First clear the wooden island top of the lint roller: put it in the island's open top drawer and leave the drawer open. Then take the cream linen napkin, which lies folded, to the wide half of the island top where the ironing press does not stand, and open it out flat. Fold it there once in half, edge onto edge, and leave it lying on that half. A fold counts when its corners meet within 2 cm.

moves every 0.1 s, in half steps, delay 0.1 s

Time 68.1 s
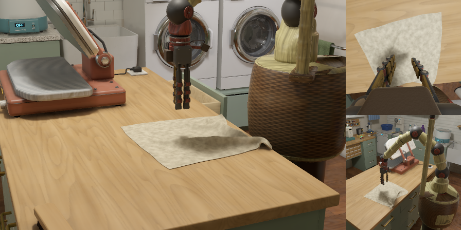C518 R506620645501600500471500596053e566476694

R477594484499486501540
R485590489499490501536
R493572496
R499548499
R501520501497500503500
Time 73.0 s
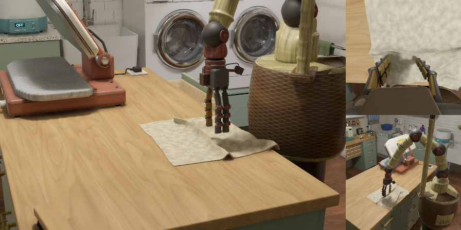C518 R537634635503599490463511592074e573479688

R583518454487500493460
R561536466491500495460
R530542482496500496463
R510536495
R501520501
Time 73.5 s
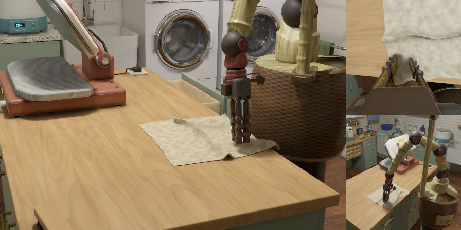C518 R552641626507598483464518591029e579482682

R501502501497500500500
hold
hold
R503500500
R501504499
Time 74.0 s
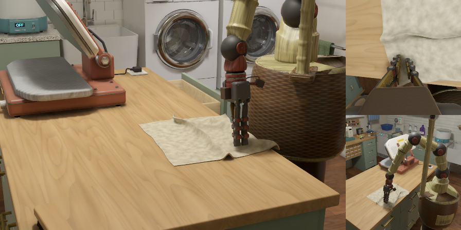C518 R552643626507598482464519591014e578483682

R501508501
R503508503
R503508503
R503508503
R503498503
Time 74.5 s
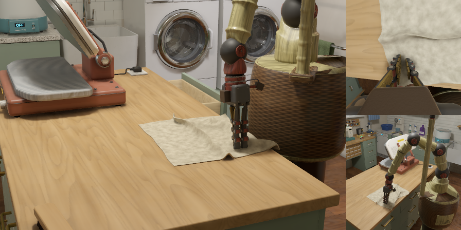C518 R552645626507598482464519591014e577485681

hold
hold
hold
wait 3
R514498505
R529498510
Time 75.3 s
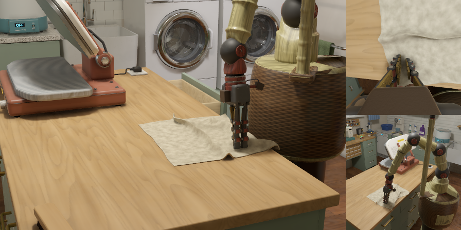C518 R552645626507598482464519591014e577485681

R542500517
R546500518
R546500518
R545500516
R540500515
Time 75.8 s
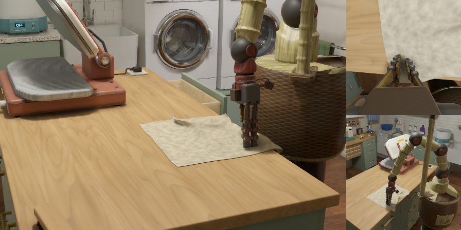C518 R561645629507598482464519591014e582483682

R537500515
R524500509
R513500504
hold
hold
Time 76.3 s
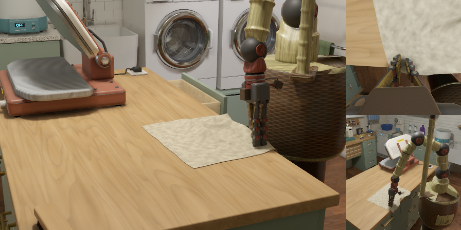C518 R567645632507598482464519591014e586482683

hold
hold
hold
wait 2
R503496503
R503474503
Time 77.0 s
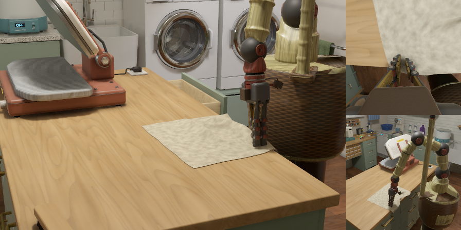C518 R568645632507598482464519591014e586482683

R500450506
R486436525501500501500
R471440552506500503500
R454462571507500504500
R446484583509500502500
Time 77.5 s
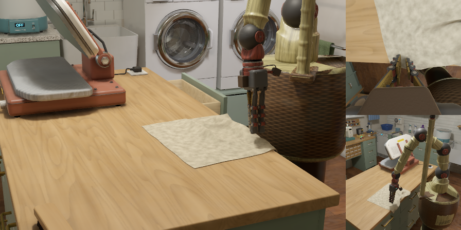C518 R565634637506598483464518591014e587473690

R442498590509500502500
R439498590510500504500
R442498593510500504500
R443498592512500505500
R443498592512500505500
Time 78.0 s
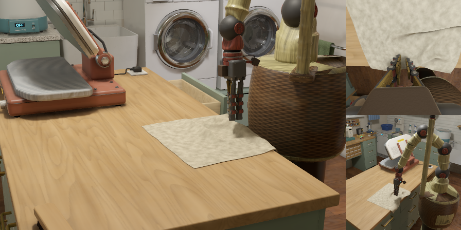C518 R550632659505599489463512592014e581470701

R442498590510500507500
R440498592510500507500
R443502589512500505500
R454526574
R465548552507500504500
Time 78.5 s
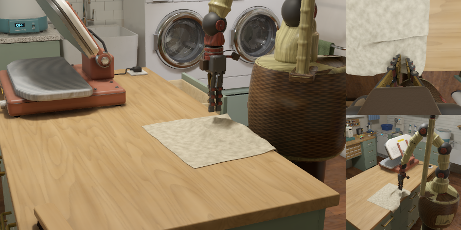C518 R535632682501600497463504593014e574469710

R484554529
R495542509
R503522503
hold
hold
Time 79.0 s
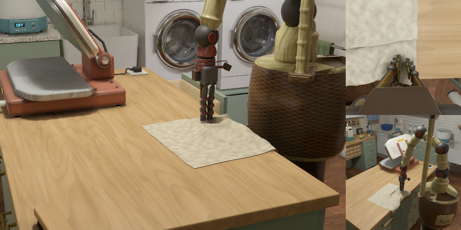C518 R530644689500600500463500593014e565477708

R501498501
hold
R500500500
R503504500
R504508501
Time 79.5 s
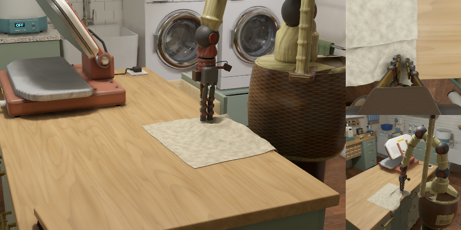C518 R530644689500600500463500593014e564477708

R504508501
R501508501
R501508501
R501496501
hold
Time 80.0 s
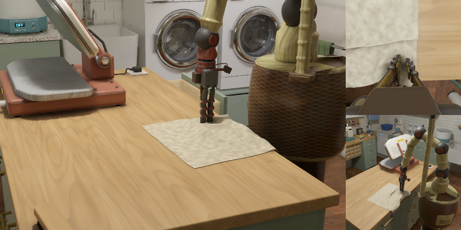C518 R530645689500600500463500593014e563478707

R503498500
hold
hold
hold
R505498507
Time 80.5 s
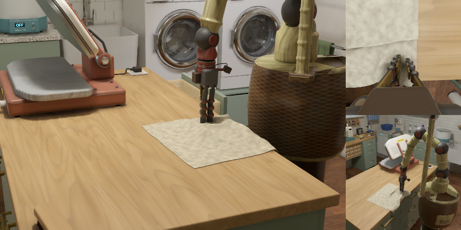C518 R530645689500600500463500593014e563478707

R512500522
R520500537
R525500547
R526500548
R526500548
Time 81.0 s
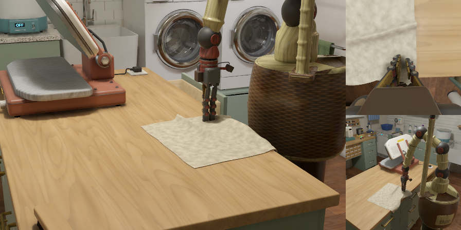C518 R533645695500600500463500593014e564477711

R523500546
R520500540
R520500532
R512500519
hold
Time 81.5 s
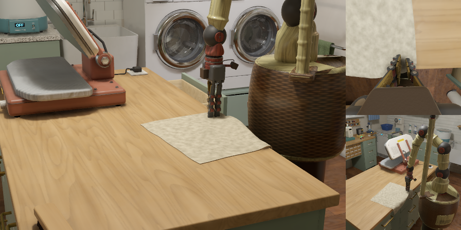C518 R538645705500600499463500593014e565475716

hold
hold
hold
hold
hold
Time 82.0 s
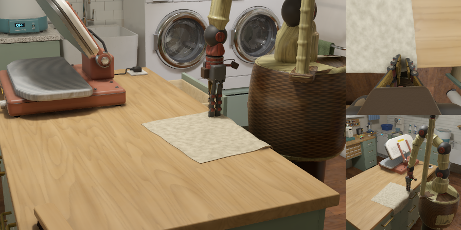C518 R538645706500600500463500593014e565475717

hold
hold
hold
hold
hold
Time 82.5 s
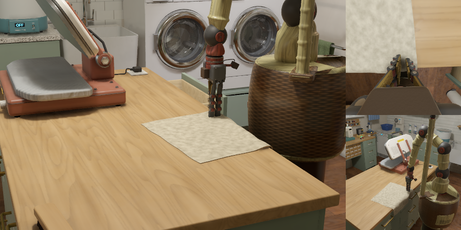C518 R538645706500600500463500593014e565475717

hold
hold
hold
hold
hold
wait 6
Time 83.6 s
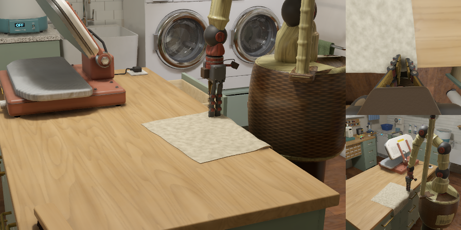C518 R538645706500600500463500593014e565475717

hold
R501474499500500500516
R498452487500500500527
R482454454
R470476421500496500537
R459490400
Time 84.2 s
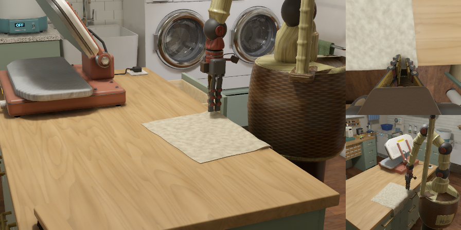C518 R537639702500600500463500593015e570471717

R457496396499496499540
R457496399497496500500
R460494401497494500534
R460492401
R462494400497496500526
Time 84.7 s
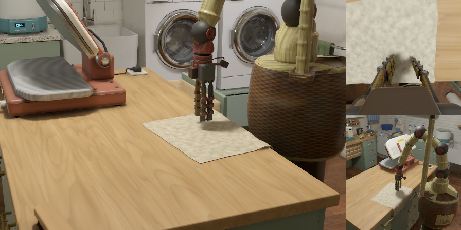C518 R525638676500600500459500591055e566476703

R460496398497496500500
R462498400497496500517
R462504405499496501500
R467514418499496501500
R481526450
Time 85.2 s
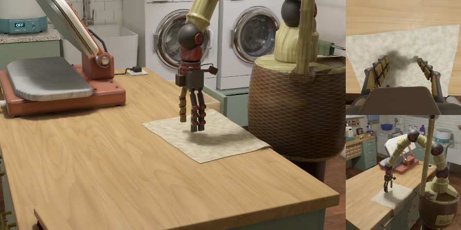C518 R515639650501600500456500590090e562484690

R495532482
R503520500
R503504503
hold
hold
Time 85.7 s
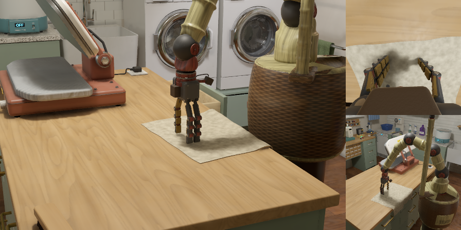C518 R512644643500600500455500589090e558490685

hold
R501502501
R501506501
R503508503
R503508500
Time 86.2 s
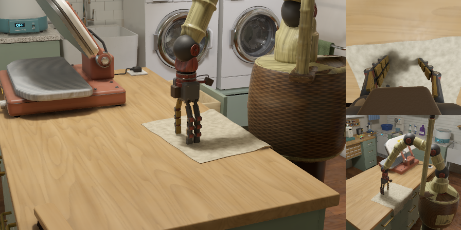C518 R512645643500600500455501589090e558490685

R504508501
R503496500
hold
hold
R503498503
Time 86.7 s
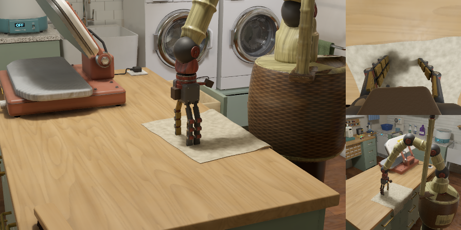C518 R512646643500600500455500589090e558491684

hold
hold
hold
R493498493
R474498481500502500500
R458498469499504499500
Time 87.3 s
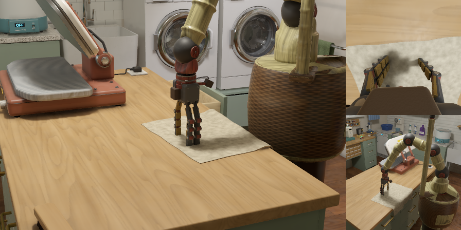C518 R511647643500600500455500589090e557491684

R452500464497504500500
R450500463499504501500
R452500464499504501500
R452498464499504501500
R450498465497504500500
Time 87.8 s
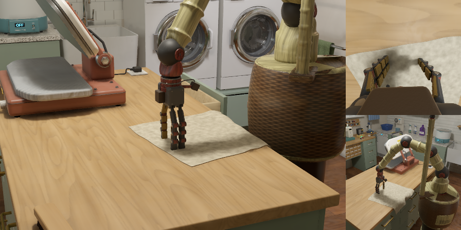C518 R499647634500600500458500591090e552498680

R450498465497504500500
R450500465499504501500
R452500464499504501500
R452498464
R456498468499504501500
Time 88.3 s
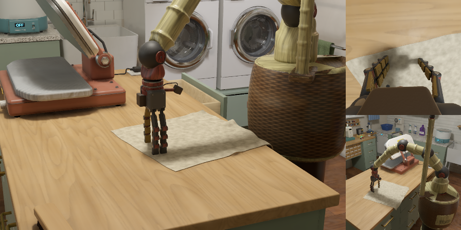C518 R485647625501600500462500592090e546507676

R464498475
R479498484
R494498495
hold
hold
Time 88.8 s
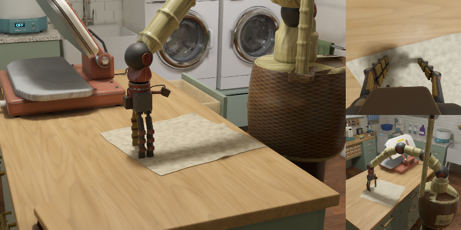C518 R477647619501600500464500593090e542513674

R503498497497502500500
R502500486499504499500
R502502472500506500500
R503502462500508500500
R505502462499510501500
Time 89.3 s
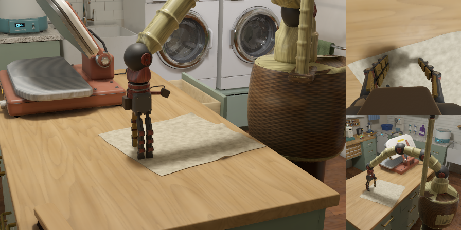C518 R477647616500600500466500594090e542515672

R504502466499508501500
R504502471500506500500
hold
hold
hold
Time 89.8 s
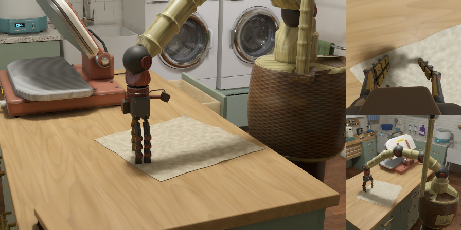C518 R476647608500600500472500596090e542520668

hold
R504474501499502501490
R506448505499502501490
R512428525499510501479
R525432553500520500500
